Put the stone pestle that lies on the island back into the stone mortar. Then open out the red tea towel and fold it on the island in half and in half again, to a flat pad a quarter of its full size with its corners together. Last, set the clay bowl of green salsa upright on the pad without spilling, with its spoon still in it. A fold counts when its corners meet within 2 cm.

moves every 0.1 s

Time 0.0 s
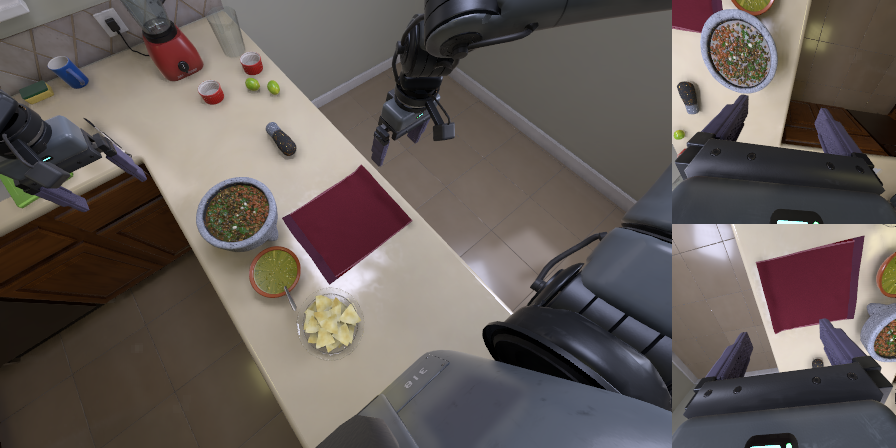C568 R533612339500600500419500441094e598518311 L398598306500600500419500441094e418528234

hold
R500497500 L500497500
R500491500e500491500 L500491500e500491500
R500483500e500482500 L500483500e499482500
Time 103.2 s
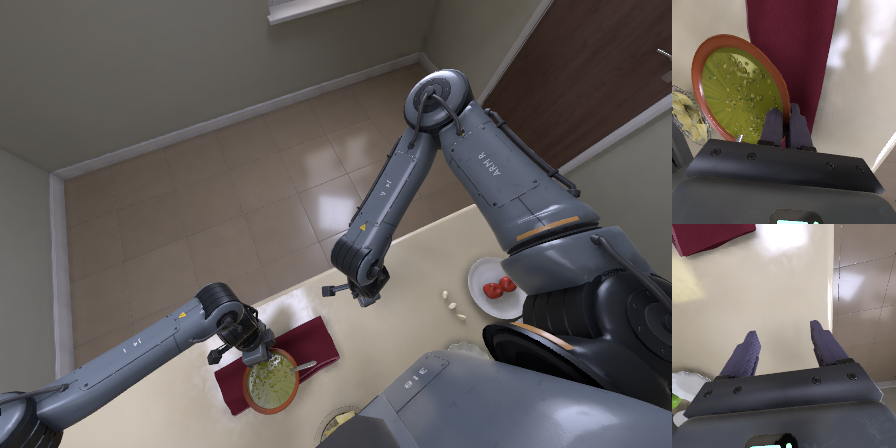C568 R517683271500600500460500592071e543577330 L453696228514591460471542586012e397594215

L502505514e508504512
L501507509e507505509
L500508505e506505506
L500508503e505505504
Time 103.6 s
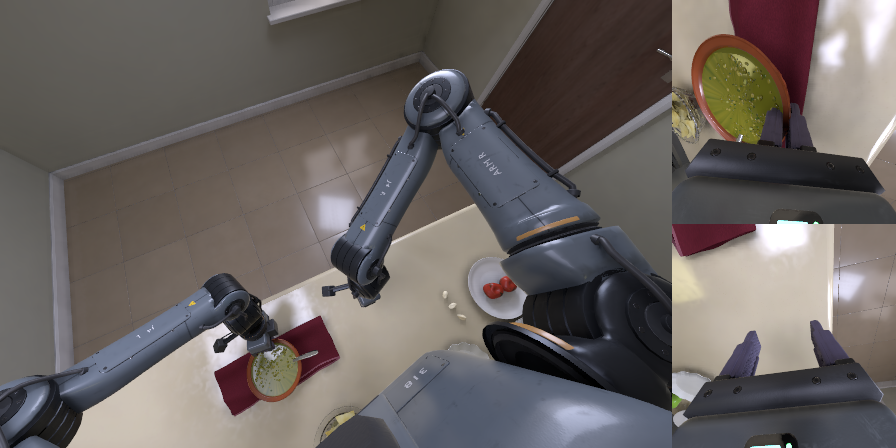C568 R517683271500600500460500592071e543577330 L453700232514591460471542586012e400596219

L500506502e504504504
L500504501e503503503
L500502500e502502502
L500501500e502501502
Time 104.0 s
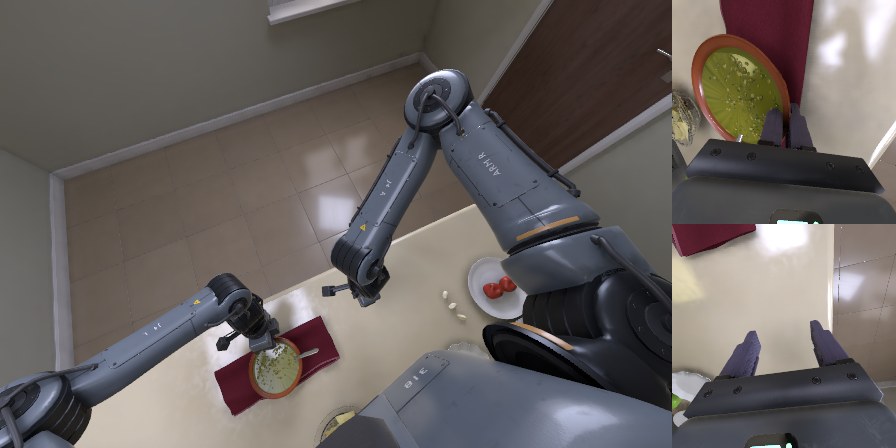C568 R517683271500600500460500592071e543577330 L453703233514591460471542586012e401598219

Le501500502
hold
hold
hold
hold
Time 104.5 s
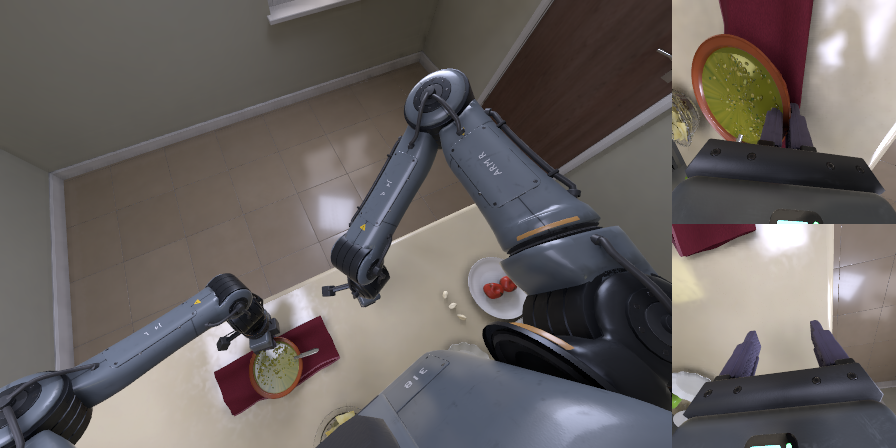C568 R517683271500600500460500592071e543577331 L453703233514591460471542586012e401598220

L499499500
L499502499499501500518
L500501499
L500499500499500500500
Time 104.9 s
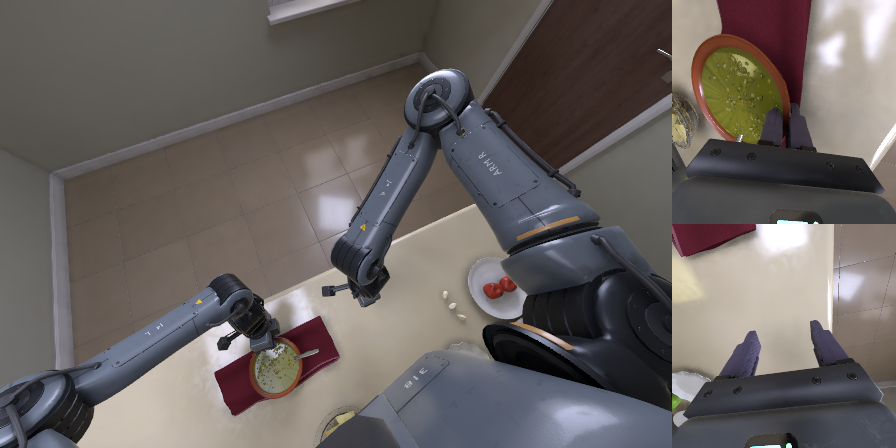C568 R517683271500600500460500592071e543577330 L453704233513591461471542586012e401598220

hold
hold
hold
L500499500
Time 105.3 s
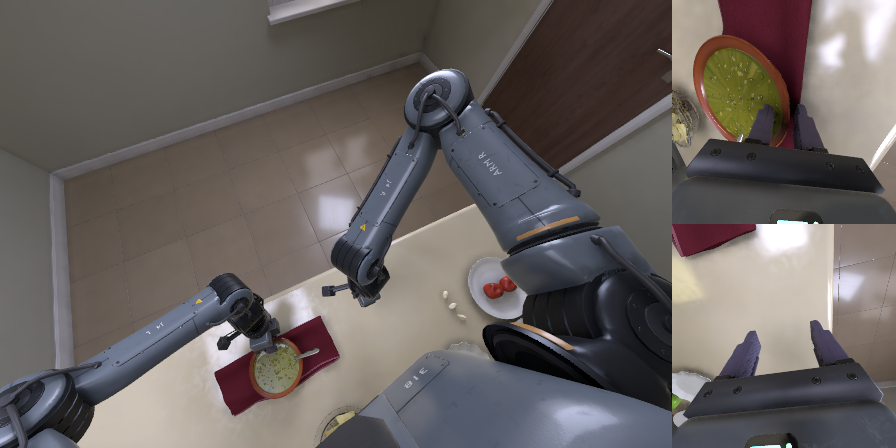C568 R517683271500600500460500592071e543577330 L453704233513591460471542586030e401598220

L499495502
L498489505
L498482508e497483506
L497477510e497475510
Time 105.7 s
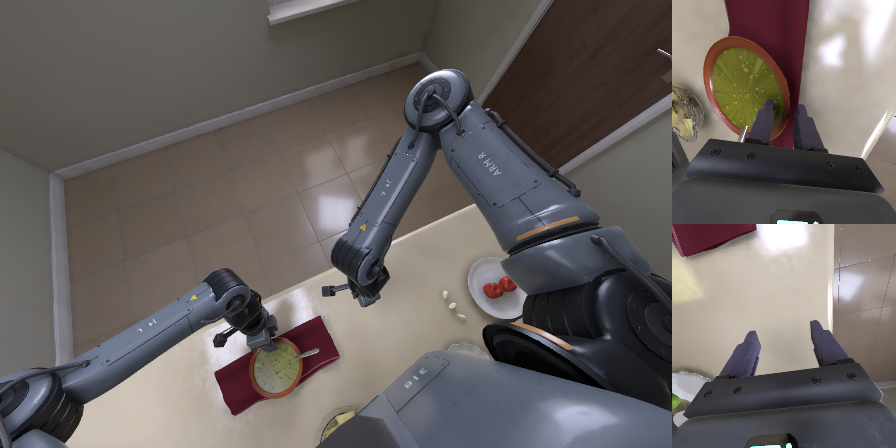C568 R517683271500600500460500592071e543577330 L452698236513591460471542586030e400594221

L494474512501500500500e496476507
L492473511502500500513e494475503
L487470510503500501500e491472497
L482468511505500502528e489467493
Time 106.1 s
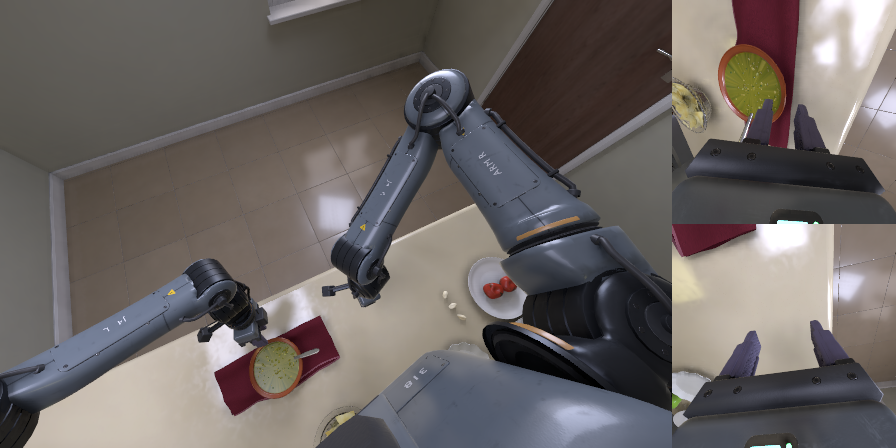C568 R517683271500600500460500592071e543577330 L448685240512592464471538588040e397582222

L478466512508500503500e486466485
L475464511509500503526e485468479
L474463511509500503500e486469476
L474465512509500503508e490463479
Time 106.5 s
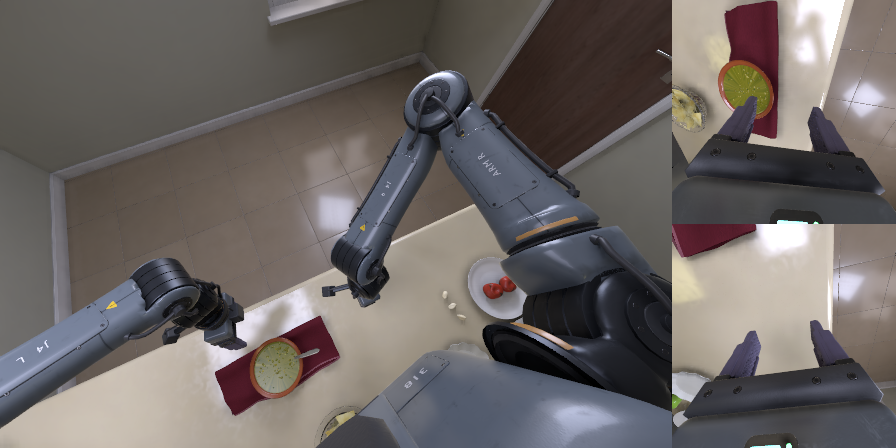C568 R516684271500600500460500592071e543577330 L437669246508597477469524592079e391568214

L479471509507500502500e494467483
L485479507505500502500e496480487
L493490503
hold
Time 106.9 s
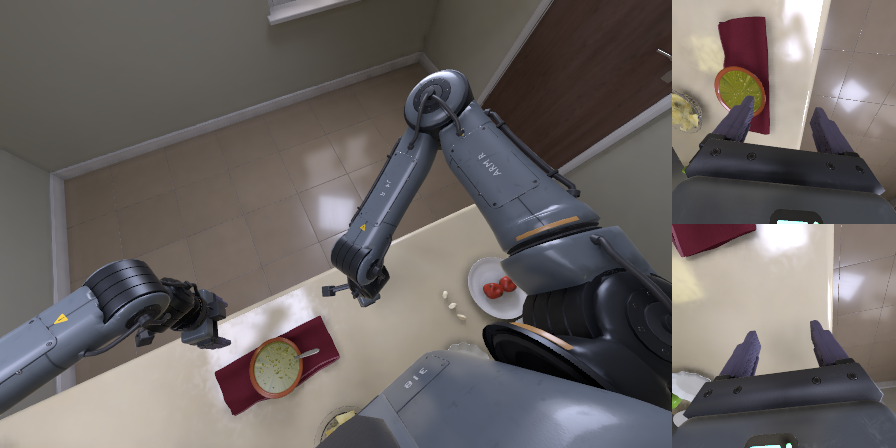C568 R516683271500600500460500592071e543577330 L431661248506598483469517593080e389558208

hold
hold
hold
hold
